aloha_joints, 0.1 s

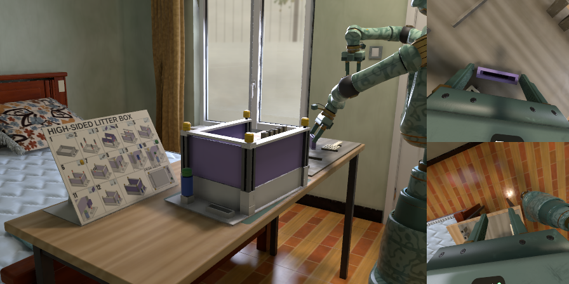R joints 120 54 -110 101 -122 118 -81, 464 -334 1135, -1 -17 -98, -100 9 0, 45. L joints 68 -2 -97 62 67 -97 137, 537 16 839, 42 27 -87, 53 -85 0, 99. Torso joints 381. Base. Camera -122 1835 1265, 55 -80 -23, -82 -57 0
[1.181, -0.027, -1.688, 1.086, 1.174, -1.686, 2.398, 0.90, 2.101, 0.947, -1.912, 1.770, -2.131, 2.065, -1.407, 0.41, 0.381, 0.000, 0.000, 0.000]

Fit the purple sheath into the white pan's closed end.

[1.172, -0.031, -1.692, 1.055, 1.151, -1.647, 2.371, 0.87, 2.101, 0.947, -1.913, 1.770, -2.131, 2.065, -1.407, 0.41, 0.381, 0.000, 0.000, 0.000]
